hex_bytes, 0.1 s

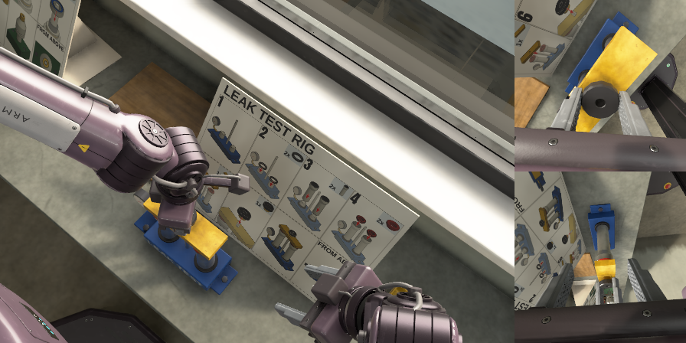R 130 703 155, -46 81 37, -63 0 -78, 64. L -52 767 292, -1 100 0, -13 0 -99, 42. Base. Camera 970, 9 89 44, 100 -10 0

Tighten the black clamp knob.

8008008008008008006B2800800800800800800517800800800
